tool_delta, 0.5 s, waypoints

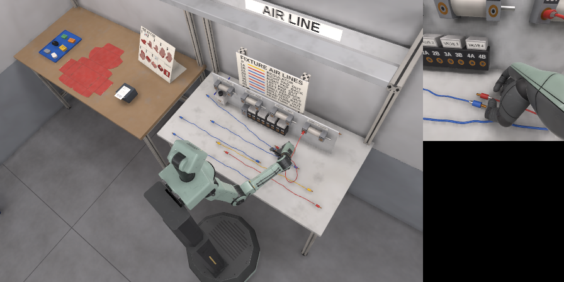R 174 1912 1008, -34 85 41, 76 0 65, 11, tips 22 35 129, 23 77 130, 8 53 90, -14 49 80. Base. Camera 1925, -13 86 50, 99 15 0

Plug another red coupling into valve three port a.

R496500511500501501501t499500500i500500499m500500500r500500500 B500500500
